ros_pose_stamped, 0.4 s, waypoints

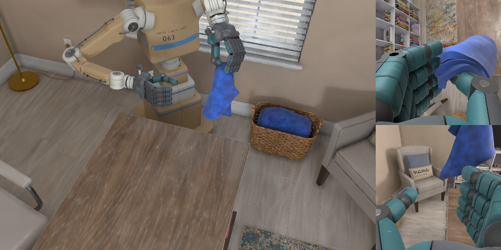R 529 -236 998, 62 78 -2, 78 -62 2, 77, tips 0 -53 180, 43 50 184, 14 50 184, -14 50 184, -43 50 184. L 774 -72 1242, 70 -6 -71, -60 -59 -54, 0, tips 0 19 180, 43 -4 183, 14 -4 183, -14 -4 183, -43 -3 183. Camera 1728 -751 2145, -61 31 -73, 45 89 0
right_pose: {position: {x: 0.5290, y: -0.2365, z: 0.9983}, orientation: {x: -0.642, y: -0.316, z: -0.632, w: 0.298}}
right_gripper: {position: 0.0767}
right_thumb: {thumb_x: 0.0000, thumb_y: -0.0528, thumb_z: 0.1803}
right_index: {index_x: 0.0427, index_y: 0.0497, index_z: 0.1835}
right_middle: {middle_x: 0.0142, middle_y: 0.0497, middle_z: 0.1835}
right_ring: {ring_x: -0.0142, ring_y: 0.0497, ring_z: 0.1835}
right_little: {little_x: -0.0427, little_y: 0.0497, little_z: 0.1835}
left_pose: {position: {x: 0.7744, y: -0.0722, z: 1.2416}, orientation: {x: -0.821, y: 0.427, z: -0.351, w: 0.145}}
left_gripper: {position: 0.0000}
left_thumb: {thumb_x: 0.0000, thumb_y: 0.0192, thumb_z: 0.1798}
left_index: {index_x: 0.0427, index_y: -0.0035, index_z: 0.1826}
left_middle: {middle_x: 0.0142, middle_y: -0.0036, middle_z: 0.1827}
left_ring: {ring_x: -0.0142, ring_y: -0.0036, ring_z: 0.1826}
left_little: {little_x: -0.0427, little_y: -0.0035, little_z: 0.1826}

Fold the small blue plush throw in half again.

right_pose: {position: {x: 0.5266, y: -0.2356, z: 0.9975}, orientation: {x: -0.637, y: -0.317, z: -0.633, w: 0.305}}
right_gripper: {position: 0.0770}
right_thumb: {thumb_x: 0.0000, thumb_y: -0.0538, thumb_z: 0.1808}
right_index: {index_x: 0.0427, index_y: 0.0504, index_z: 0.1836}
right_middle: {middle_x: 0.0142, middle_y: 0.0501, middle_z: 0.1832}
right_ring: {ring_x: -0.0142, ring_y: 0.0495, ring_z: 0.1832}
right_little: {little_x: -0.0427, little_y: 0.0504, little_z: 0.1836}
left_pose: {position: {x: 0.7712, y: -0.0725, z: 1.2461}, orientation: {x: -0.798, y: 0.452, z: -0.373, w: 0.141}}
left_thumb: {thumb_x: 0.0000, thumb_y: -0.0042, thumb_z: 0.1688}
left_index: {index_x: 0.0427, index_y: 0.0048, index_z: 0.1788}
left_middle: {middle_x: 0.0142, middle_y: 0.0047, middle_z: 0.1788}
left_ring: {ring_x: -0.0142, ring_y: 0.0048, ring_z: 0.1788}
left_little: {little_x: -0.0427, little_y: 0.0048, little_z: 0.1788}
